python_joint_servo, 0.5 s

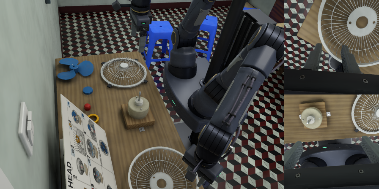R joints 94 -44 101 75 23 98 12, 377 1 1163, 0 0 -100, 0 -100 0, 110. L joints 31 7 -15 103 -14 57 -10, 296 500 944, 0 -1 -100, 49 -87 0, 36. Torso joints 480. Base. Camera 623 794 1678, -25 -67 -70, -96 27 9
right.servo_j([1.632, -0.760, 1.758, 1.308, 0.404, 1.716, 0.218])
right.gripper.move(0.110)
left.servo_j([0.544, 0.115, -0.259, 1.801, -0.251, 0.994, -0.174])
left.gripper.move(0.036)
torso.move(0.480)
base.move(0.000, 0.000, 0.000)

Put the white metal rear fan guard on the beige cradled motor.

left.servo_j([0.623, 0.262, -0.304, 1.755, -0.181, 0.866, -0.187])
base.move(0.000, 0.000, 0.001)
